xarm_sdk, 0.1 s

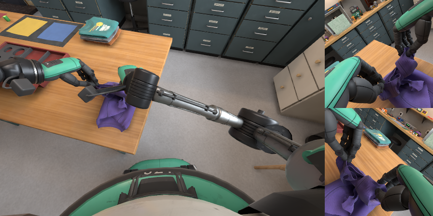R 408 99 113, 15 21 -97, 96 21 20, 0, tips 17 55 118, 21 64 127, 4 50 123, -13 50 122, -28 52 109. L 424 217 126, 7 -27 -96, -79 58 -21, 0, tips 17 -50 121, 20 -57 126, 4 -49 124, -12 -47 122, -28 -49 109. Base. Head -4 54. Camera 132 -5 478, 46 -4 -88, -7 -100 1
right.set_servo_cartesian([407.5, 99.5, 113.3, 168.5, -9.7, 104.3])
right.set_gripper_position(0)
right.move_thumb(17.2, 54.7, 117.9)
right.move_index(20.6, 64.1, 127.1)
right.move_middle(3.5, 49.8, 122.7)
right.move_ring(-12.7, 50.2, 122.0)
right.move_little(-27.6, 51.8, 109.1)
left.set_servo_cartesian([424.3, 217.4, 126.3, -167.5, -9.8, -128.5])
left.set_gripper_position(0)
left.move_thumb(16.6, -49.6, 120.9)
left.move_index(20.4, -57.1, 126.4)
left.move_middle(4.4, -49.4, 123.9)
left.move_ring(-12.1, -47.5, 122.0)
left.move_little(-27.5, -48.9, 109.5)
base.move(0.0, 0.0, 0.0)
head.move(-3.9, 54.0)

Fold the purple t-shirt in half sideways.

right.set_servo_cartesian([395.2, 101.2, 102.2, 167.6, -9.2, 104.5])
right.set_gripper_position(3)
right.move_thumb(20.3, 77.0, 102.5)
right.move_index(19.6, 32.7, 113.8)
right.move_middle(4.5, 43.8, 119.3)
right.move_ring(-12.7, 50.1, 122.0)
left.set_servo_cartesian([410.3, 221.7, 115.3, -166.8, -9.7, -128.6])
left.move_thumb(17.3, -59.6, 116.4)
left.move_index(19.9, -41.7, 120.8)
left.move_middle(4.6, -47.2, 122.5)
left.move_ring(-12.2, -47.9, 121.7)
